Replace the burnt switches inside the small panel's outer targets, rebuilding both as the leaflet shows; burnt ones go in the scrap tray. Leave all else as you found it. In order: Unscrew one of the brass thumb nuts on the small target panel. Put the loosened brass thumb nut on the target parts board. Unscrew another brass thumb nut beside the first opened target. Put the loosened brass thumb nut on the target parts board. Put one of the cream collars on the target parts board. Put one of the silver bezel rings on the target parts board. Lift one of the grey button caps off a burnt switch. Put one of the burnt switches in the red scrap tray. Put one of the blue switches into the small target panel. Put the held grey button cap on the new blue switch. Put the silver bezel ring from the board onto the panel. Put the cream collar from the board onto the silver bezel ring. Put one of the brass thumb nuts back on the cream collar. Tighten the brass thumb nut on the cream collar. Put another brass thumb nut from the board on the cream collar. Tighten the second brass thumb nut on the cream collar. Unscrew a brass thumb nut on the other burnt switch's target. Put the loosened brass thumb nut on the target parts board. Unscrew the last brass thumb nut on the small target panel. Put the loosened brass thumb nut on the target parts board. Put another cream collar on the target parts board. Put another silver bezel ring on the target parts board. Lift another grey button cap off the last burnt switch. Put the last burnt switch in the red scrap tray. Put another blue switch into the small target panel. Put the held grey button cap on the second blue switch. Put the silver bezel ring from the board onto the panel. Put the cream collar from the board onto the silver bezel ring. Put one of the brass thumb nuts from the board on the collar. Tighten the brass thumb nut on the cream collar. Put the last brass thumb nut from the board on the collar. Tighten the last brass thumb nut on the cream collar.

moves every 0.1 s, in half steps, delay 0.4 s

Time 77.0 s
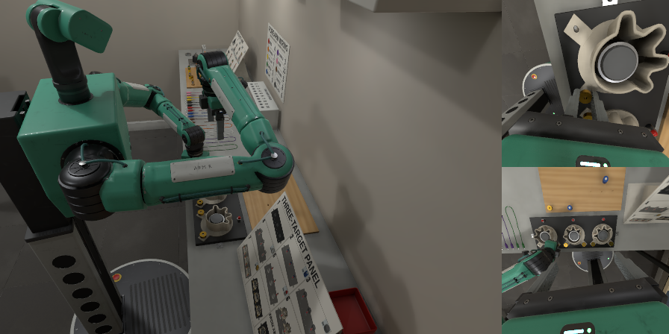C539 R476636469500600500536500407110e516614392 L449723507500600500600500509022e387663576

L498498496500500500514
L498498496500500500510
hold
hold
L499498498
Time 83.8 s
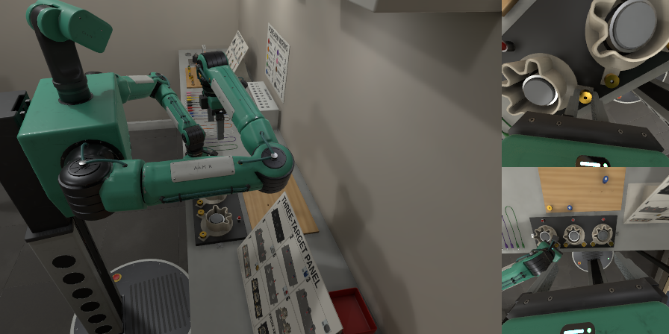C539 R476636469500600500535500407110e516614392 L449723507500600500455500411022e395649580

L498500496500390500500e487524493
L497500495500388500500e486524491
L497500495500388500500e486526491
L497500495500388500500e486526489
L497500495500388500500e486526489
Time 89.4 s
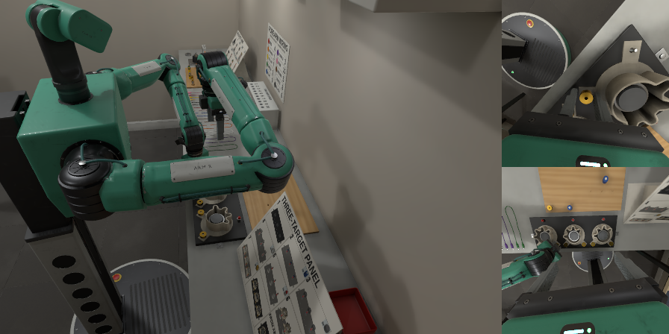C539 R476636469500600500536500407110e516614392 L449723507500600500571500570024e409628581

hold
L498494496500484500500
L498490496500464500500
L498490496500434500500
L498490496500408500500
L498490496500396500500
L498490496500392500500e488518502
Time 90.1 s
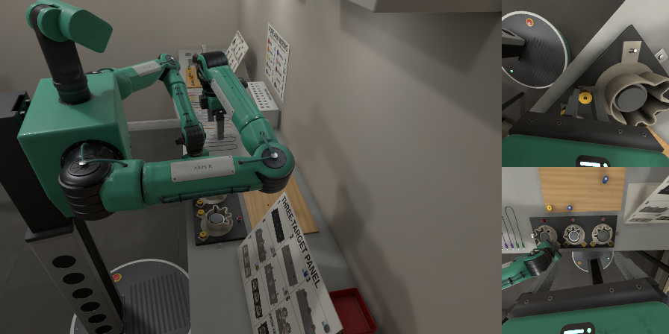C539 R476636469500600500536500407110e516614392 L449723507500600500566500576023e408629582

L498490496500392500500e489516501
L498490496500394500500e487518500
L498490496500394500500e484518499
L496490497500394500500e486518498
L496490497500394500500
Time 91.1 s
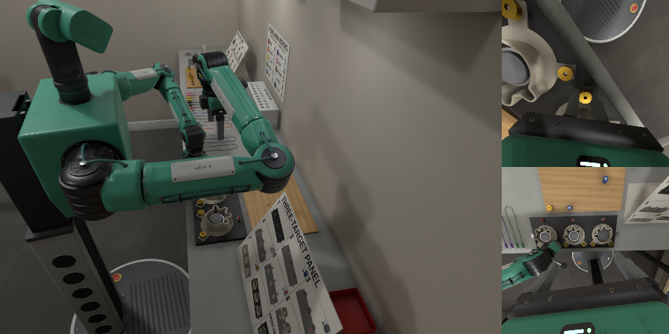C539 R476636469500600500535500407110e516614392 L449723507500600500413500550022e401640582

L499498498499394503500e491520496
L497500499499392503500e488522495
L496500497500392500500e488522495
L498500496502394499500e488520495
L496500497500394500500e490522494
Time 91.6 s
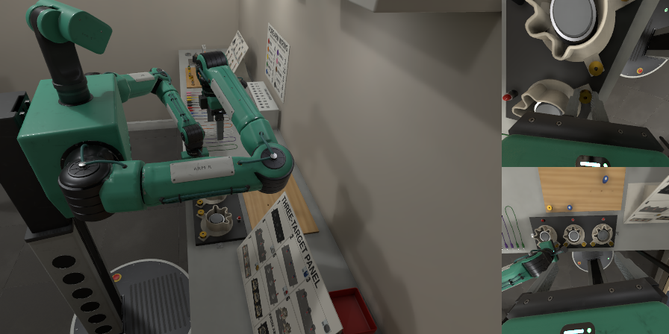C539 R476636468500600500536500407110e516614392 L448721507501600500411501455022e397645582

L498498496500392500500e488522495
L498498496500394500500e490522494
L498496496500394500500
L496498497498392501500
L498498496498392501500
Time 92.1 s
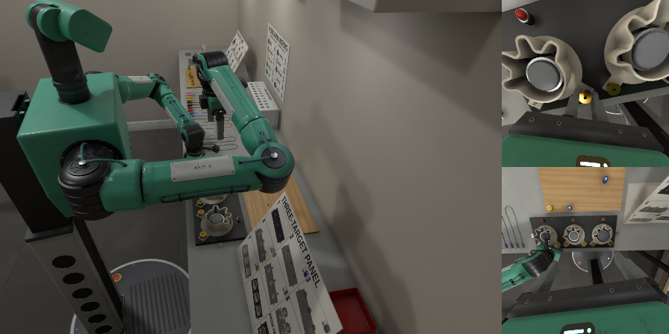C539 R476636469500600500535500407110e516614392 L448722507500600500500500400022e393652580

L496498497500394500500
L498498496500394500500e492520493
L498496496500394500500e494518492
L499496498500400500500e494520492
L499496498500438500500e495514494
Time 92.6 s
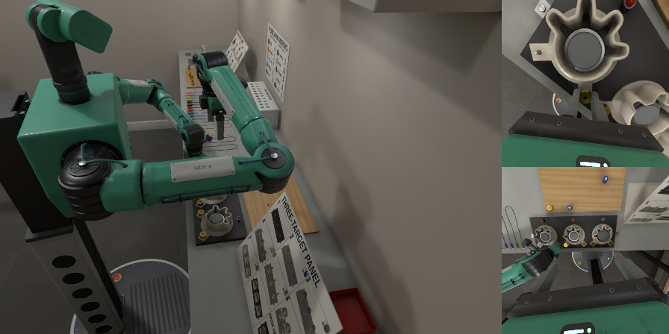C539 R476636469500600500536500407110e516614392 L448722507500600500578500437022e390657578

Le498506496
L499498498
hold
hold
hold
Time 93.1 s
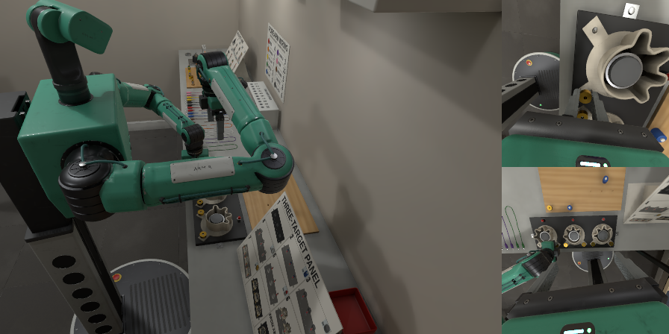C539 R476636469500600500535500407110e516614392 L448721507500600500598500518022e387662577

L498482496
L498464496
L498448496500506500500
L504440500500516500500
L528438506500536500500
L552446513501556502500
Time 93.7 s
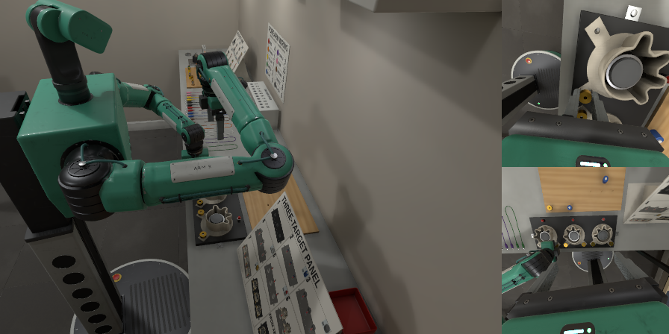C539 R476636469500600500536500407110e516614392 L448720507500600500598500519022e387662577

L568466514501566502500e555474498
L574486513500570500500e554480495
L575498515501572497500e550486492
L575500518501574497500
L573498519500574500500
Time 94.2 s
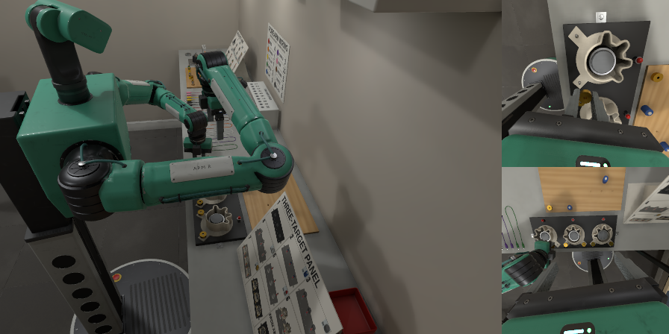C539 R476636469500600500535500407110e516614392 L454706509500600500600500493022e393657578

L570498518500572500500
L567496517501574497500
L567494517501574497500
L570494518502574499500
L574496516500572500500
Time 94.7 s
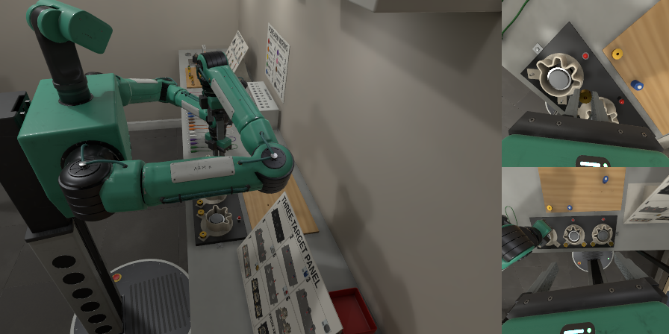C539 R476636469500600500536500407110e516614392 L474705514500600500574500433022e406652576

L579504518500574500500e553484477
L577518518502572499500e552488475
L560544512501566497500e541504474
L539566507501556497500
L517570502501534497500
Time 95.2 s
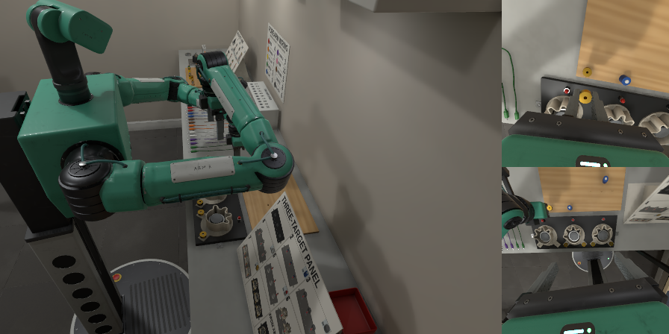C539 R476636469500600500535500407110e516614392 L494704519500600499515500401022e417649572

L504562498
L495548496500502500500
L494536497
L496518497
hold
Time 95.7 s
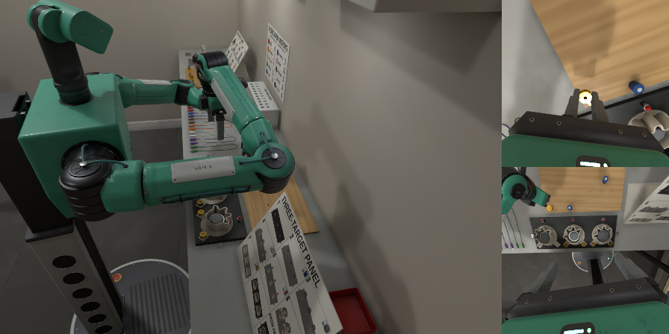C539 R476636469500600500535500407110e516614392 L508717523500600500463500407022e426651567

L499498498
hold
hold
L499496498
L501494497500500500514
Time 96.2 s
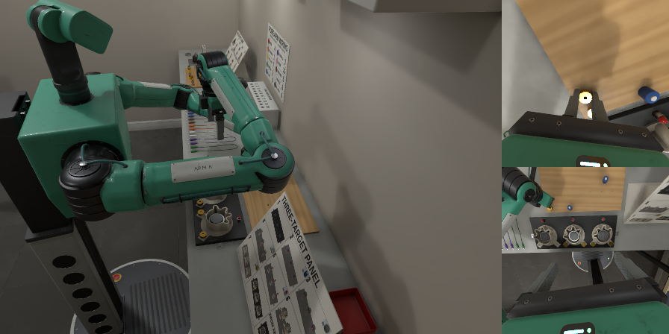C539 R476636469500600500536500407110e516614392 L507725522500600500462500407022e426654565

L501494497500500500512
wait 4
L496484497
L495468496500500500507
L498450496500498500500
L499440498500492500520
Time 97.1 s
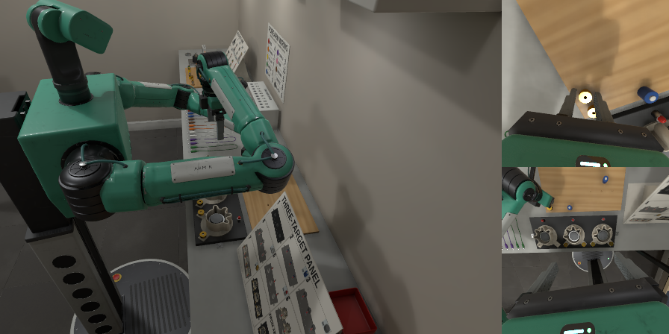C539 R476636469500600500535500407110e516614392 L508725522500600500463500407034e426654565

L489428501502486499500e498468514
L473426500500480500515
L446442501500476500500
L420466503500472500516
L406484506500470500500
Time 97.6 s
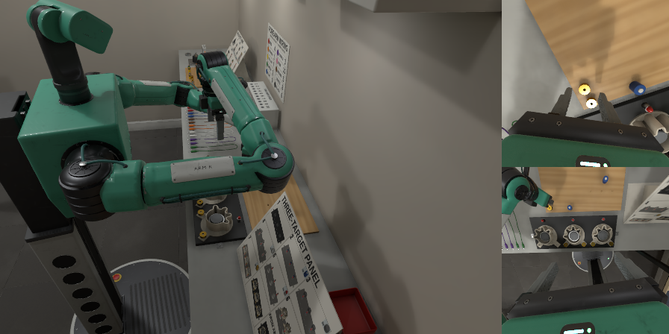C539 R476636469500600500535500407110e516614392 L507714522500600500466500406056e425649568

L404494510499470503515
L404500510499470503500
L403502508501470502508e425490530
L404502507500472500500
L408502505500476500500
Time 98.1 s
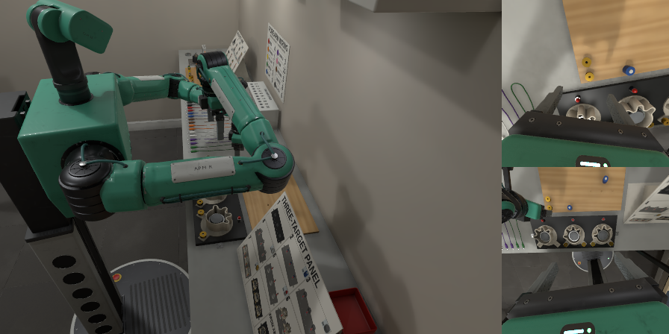C539 R476636469500600500536500407110e516614392 L492703523501600500487500401087e414646575

L423512504500480500500
L442522501499486503500
L466526500499492503500
L486524498
L494516497
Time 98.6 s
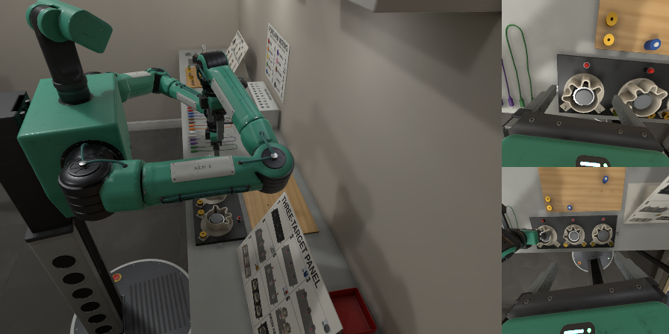C539 R476636469500600500535500407110e516614392 L467704526501600500513500401110e393644583

hold
hold
hold
L499510498
L499522498
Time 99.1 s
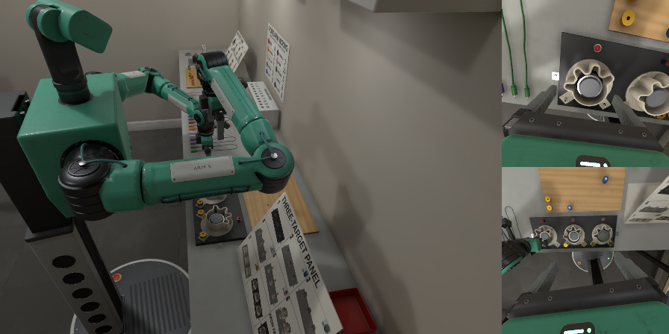C539 R476636469500600500535500407110e516614392 L458710526500600500520500402110e386645584

L499536498
L501542497
L501538497
L501528497
L501514497
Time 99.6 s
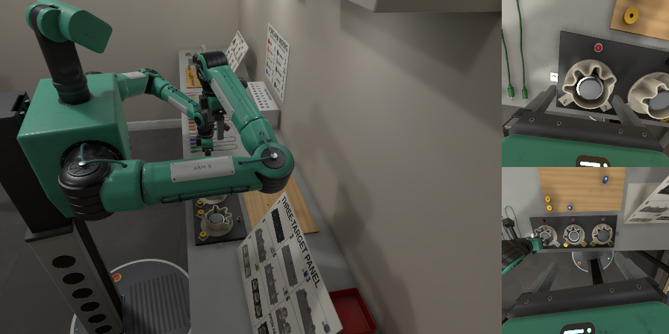C539 R476636469500600500536500407110e516614392 L458713526500600500520500402110e386646583

L498504496
hold
hold
L499498498500500500460
L499498498500500500460
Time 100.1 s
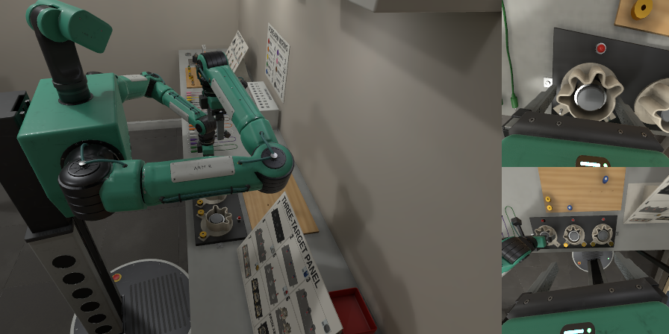C539 R476636469500600500536500407110e516614392 L459721526500600500520500402110e387649582

L499496498502500499460
L499496498502500499490
L499498498500500500490
L499498498500500500490
hold
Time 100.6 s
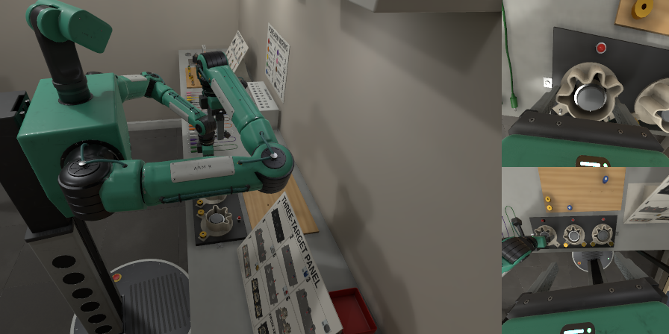C539 R476636469500600500536500407110e516614392 L459722526500600500520500402097e387650582

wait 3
L501490497
L501484497
L501486497
hold
L499496498
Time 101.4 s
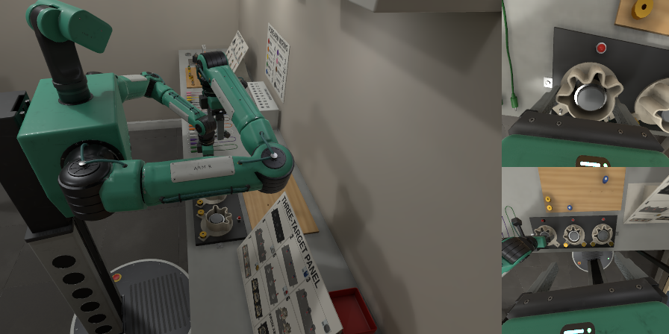C539 R476636469500600500536500407110e516614392 L459721526500600500520500402096e387649582

hold
L499494498
L498482496
L498466496e505484504
L500448496e505478506
L505436493e510478506
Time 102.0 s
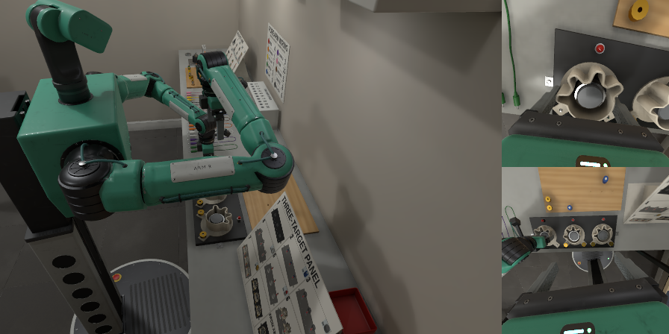C539 R476636469500600500535500407110e516614392 L459720526500600500520500402096e387649582

L524436485
L546446480
L567468472
L579484466
L584496463
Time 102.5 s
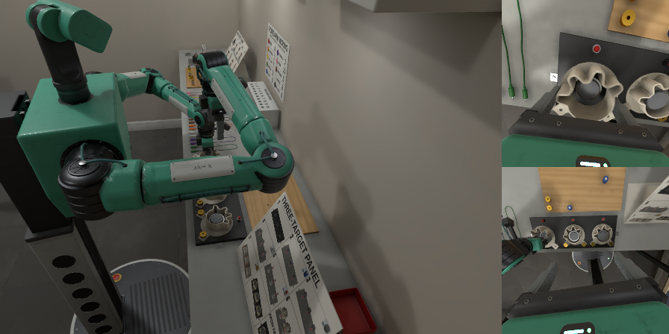C539 R476636469500600500536500407110e516614392 L459710525500600500520500402096e387645583

L587498464
L587500468
L587500468e580506458
L588498465e580502454
L590496465e580502450
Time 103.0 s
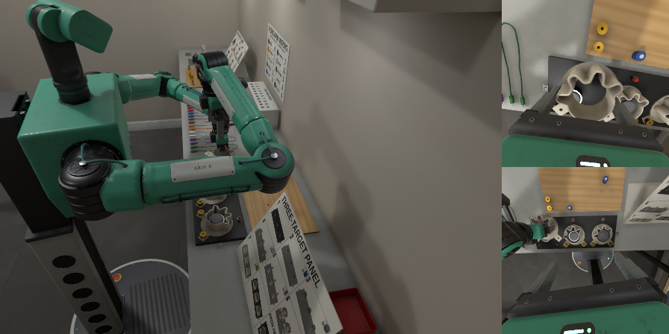C539 R476636469500600500535500407110e516614392 L477702518499600500520500402096e406647578

L592498464e577502444
L592500464e573500442
L588500465e570498439
L584506467e566498436
L575524470
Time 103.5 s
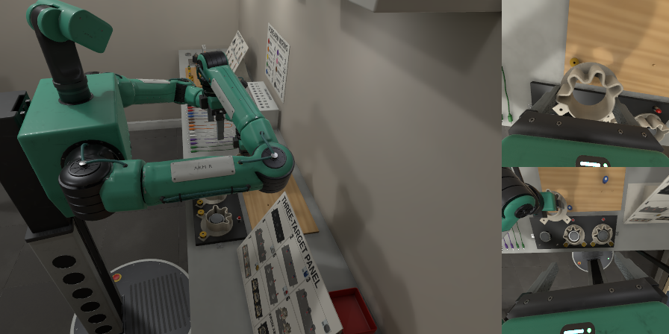C539 R476636469500600500536500407110e516614392 L501703510499600500520500402096e428649566

L558546477
L531558486
L511556494
L498546501
L496532502
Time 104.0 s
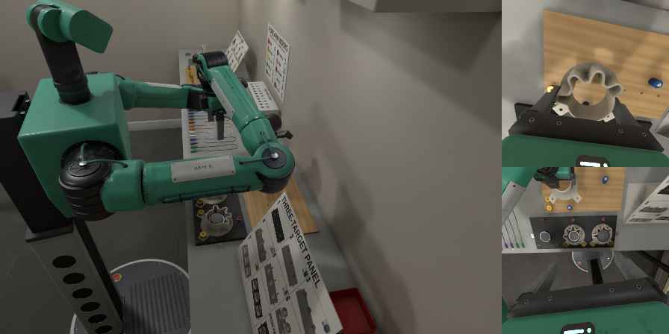C539 R476636468500600500536500407110e516614392 L525705501499600500520500402096e446649550

L496518500
hold
hold
hold
hold
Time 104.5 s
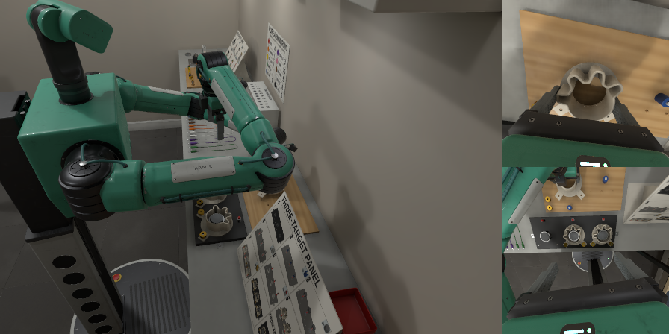C539 R476636468500600500536500407110e516614392 L529719500500600500520500402096e447655544

hold
L498498501
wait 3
L499502498
L499506498
L497510499
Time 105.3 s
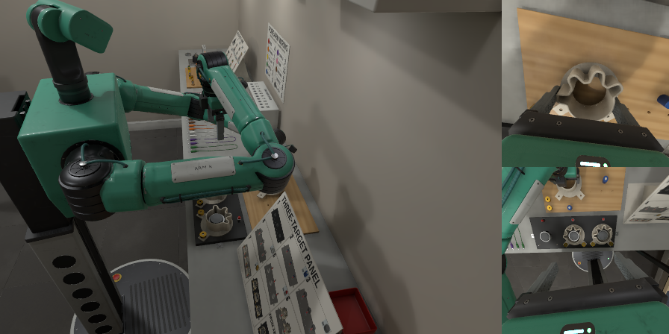C539 R476636468500600500535500407110e516614392 L529720500500600500520500402096e447655544

L497510499
L497506499
L499500498
hold
hold
L499502498
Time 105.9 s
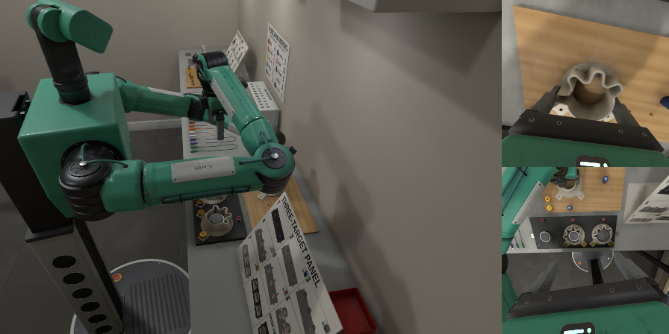C539 R476636468500600500535500407110e516614392 L529722500500600500520500402096e447656544

L499504498
hold
hold
L499502498
L497498499502498499514
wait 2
L499498498500500500500
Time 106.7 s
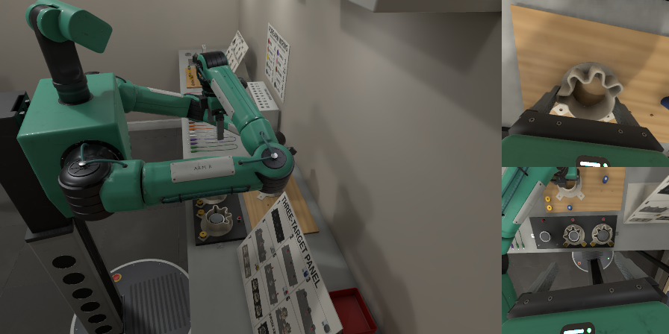C539 R476636468500600500536500407110e516614392 L529723500500600500520500402096e447657543

hold
hold
hold
L497482499
L498466496
L499450498e508474507
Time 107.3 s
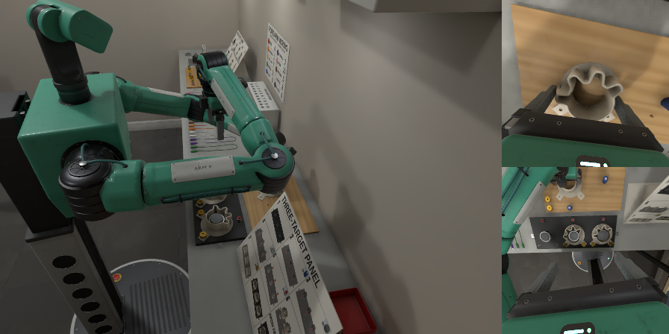C539 R476636468500600500535500407110e516614392 L529723500500600500521500402110e447657543

L497440499500504500500
L488430502500520500500
L471430506500538500496
L455446512500556500500
L440466515500570500496
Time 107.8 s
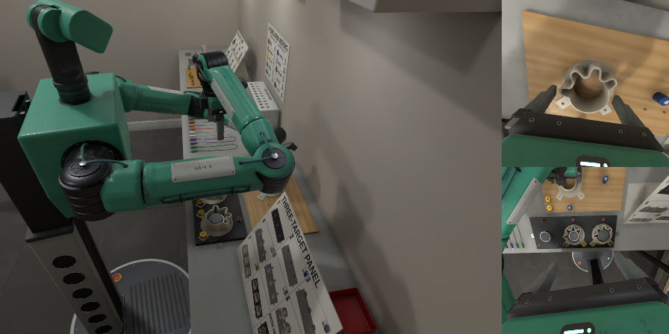C539 R476636468500600500536500407110e516614392 L529715500500600500520500402110e448654545

L439484518500576500500e467482544
L447494519501576502497
L447502516501576502500
L449502515500574500496
L450502517500574500500
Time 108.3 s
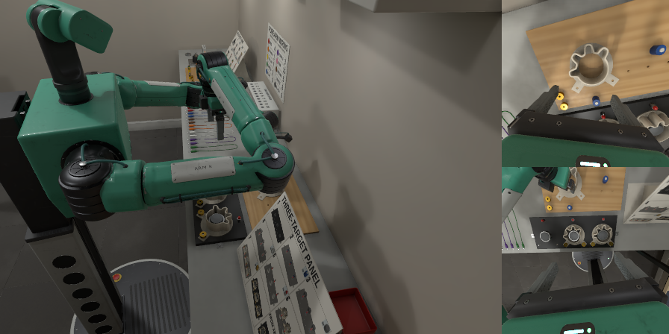C539 R476636468500600500536500407110e516614392 L519702503501600500474500404102e443647554

L450500517501576502497
L450500517501576502500
L452500516501576502497e469484527
L454498515500574500500e468482526
L454496515500576500497e467484524
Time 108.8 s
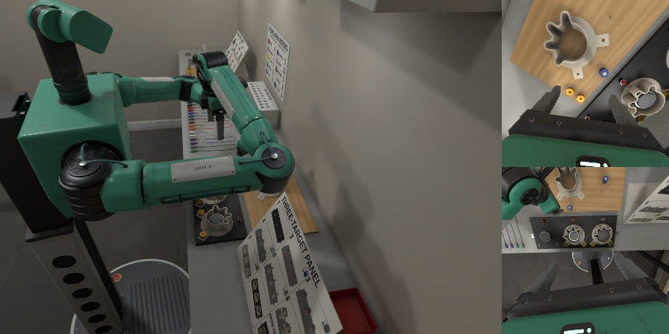C539 R476636468500600500535500407110e516614392 L504702508500600500414501450092e431643566

L453500513501576502500e467488524
L455500512500576500497
L457498513500574500500
L457496513501574502497
L456496511501576502500
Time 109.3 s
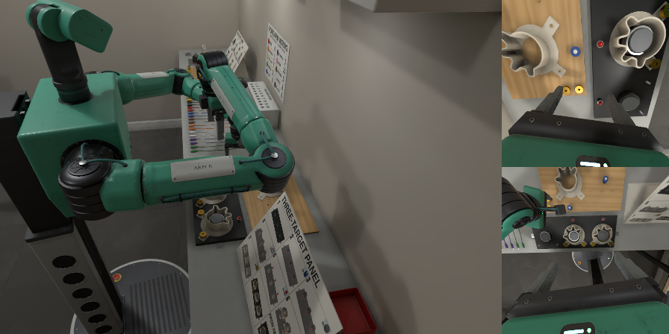C539 R476636469500600500536500407110e516614392 L493702512500600500401500511086e423640572

L456496511500576500496
L453498513500576500500
L450498517500576500500e460482519
L447498516500574500500e458480519
L445498515500576500500
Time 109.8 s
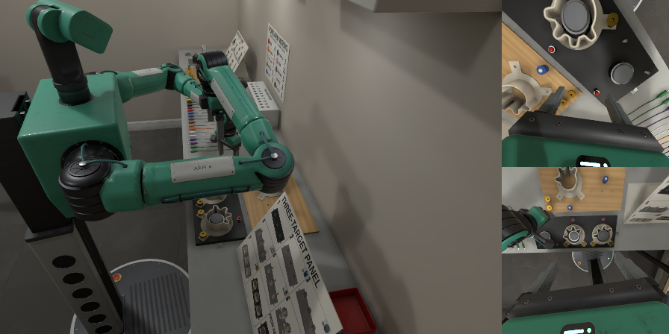C539 R476636469500600500536500407110e516614392 L480702517500600500436500577076e412636579

L445502515501576502500
L448510513501574502500
L456530511500568500500
L469544509500558500500
L483540507500542500500
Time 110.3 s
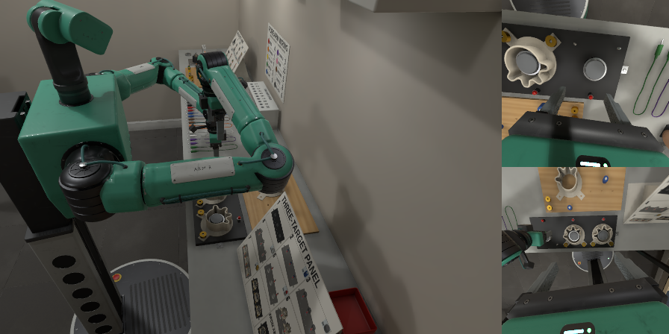C539 R476636469500600500535500407110e516615392 L468702521501600500495500600076e402633583

L494530501500524500500
L497516499500510500500
hold
hold
hold
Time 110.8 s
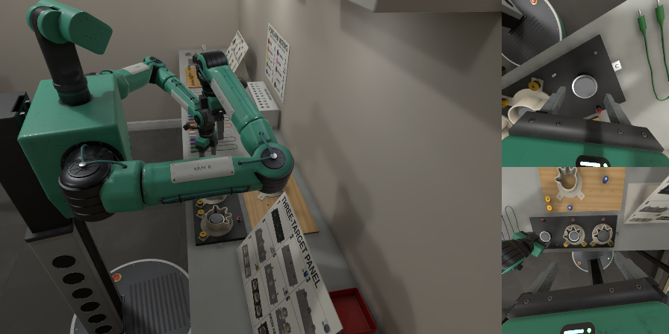C539 R476636469500600500536500407110e516615392 L459711524500600500545500589076e393633585

hold
hold
L500498496
hold
L501498497
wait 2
L498510496500500500503
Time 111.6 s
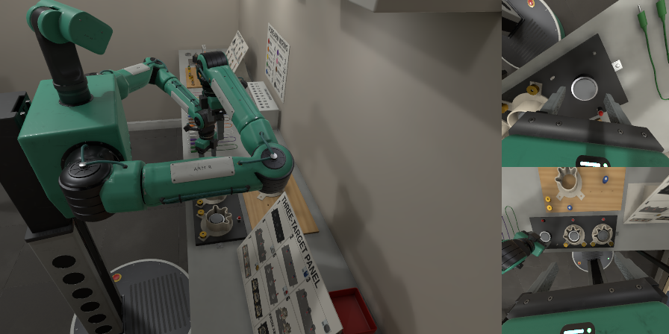C539 R476636469500600500536500407110e516615392 L459713524500600500547500588076e393634585

L497524495500500500496
L499536494
L500538496
L498534496e511510494
L496528497
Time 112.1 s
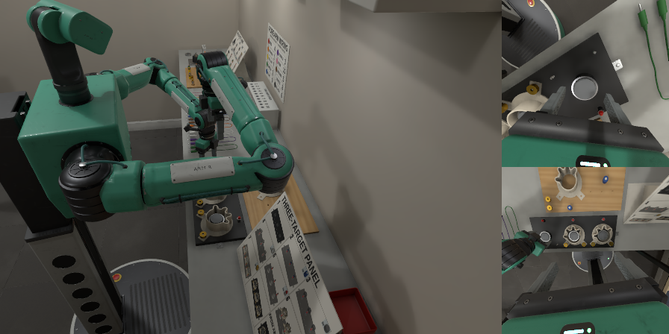C539 R476636469500600500535500407110e516615392 L459714524500600500547500588077e394635585

L498516496
hold
L499498498
hold
L499498498500500500460
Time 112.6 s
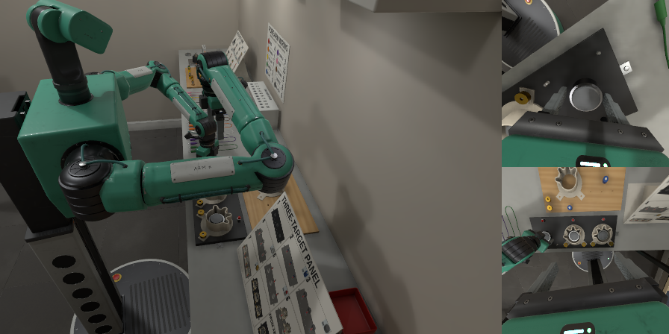C539 R476636469500600500536500407110e516614392 L459723523500600500547500588072e395638584

L499498498500500500460
L499498498500500500460
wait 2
L498498496500500500460
L498498496500500500490
L499498498500500500490
L499498498500500500490
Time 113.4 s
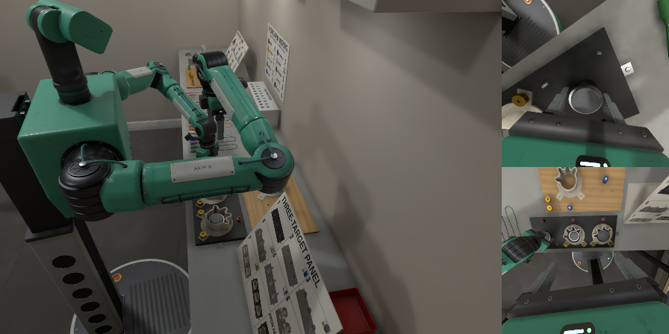C539 R476636469500600500535500407110e516614392 L459724523500600500547500588058e395638584

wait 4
L499492498
L499488498
hold
hold
hold
L501486497
L501474497
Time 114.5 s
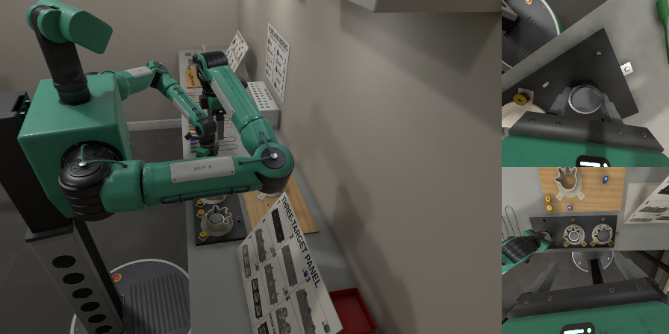C539 R476636469500600500535500407110e516614392 L459723523500600499547501588057e395638584

L499464498
L499460498
L499464498
L498470496
L498482496
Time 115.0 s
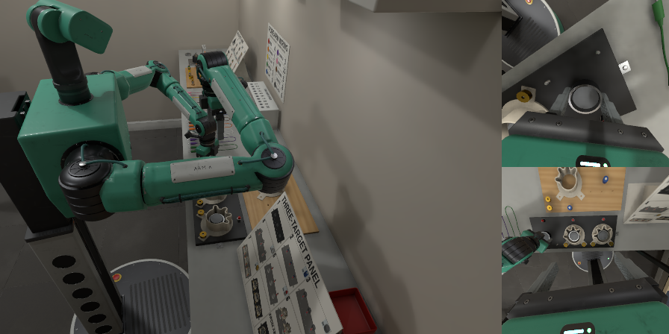C539 R476636469500600500536500407110e516614392 L460720523500600499547500588057e395637584

hold
hold
hold
L501486497502498499500
L508472498502492499500
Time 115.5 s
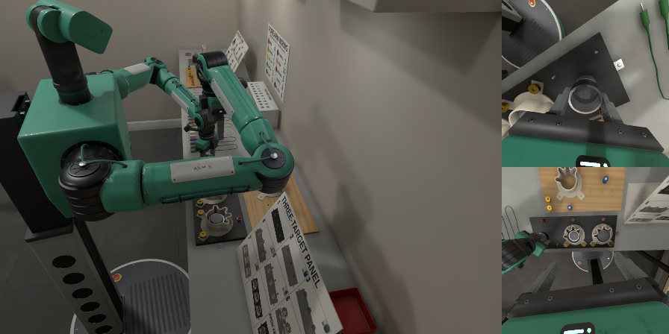C539 R476636469500600500536500407110e516614392 L459712523500600499547500588057e394634585

L526464498500476500500
L548466497500458500500
L567478499501442502500
L580488497500432500500
L579494495500428500500e563506478
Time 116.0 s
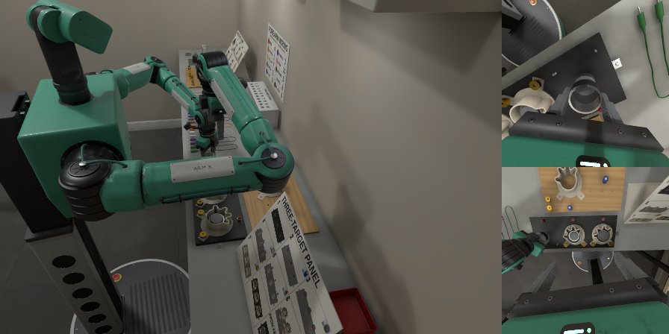C539 R476636469500600500535500407110e516614392 L461709523500600500543500590057e394633585

L575494497502426499500
L571496497502424499500
L568498496502426499500
L565498500501426497500
L565496500501424497500
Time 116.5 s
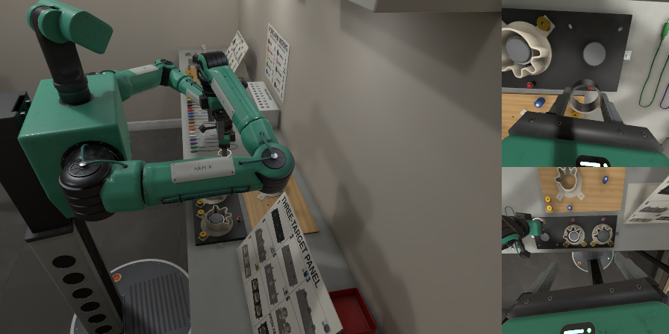C539 R476636469500600500535500407110e516614392 L482705523499600500479500598057e410634580

L567498499500426500500
L572500499500426500500e554508465
L572500499502426499500e553506463
L572498499502426499500e554506461
L575504497502426499500
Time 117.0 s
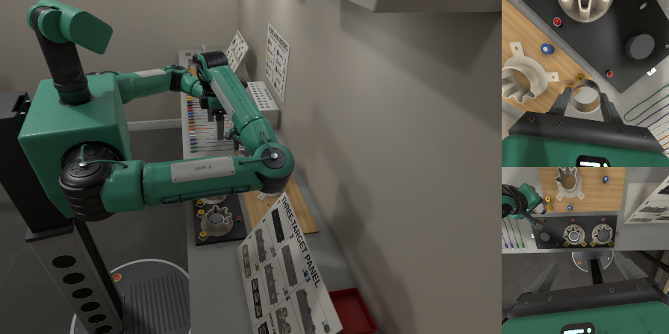C539 R476636469500600500536500407110e516614392 L498705524500600500425500566057e420637575

L577510496501430497500
L563534496501444497500
L548558497502460499500
L524568499502478499500
L508564498
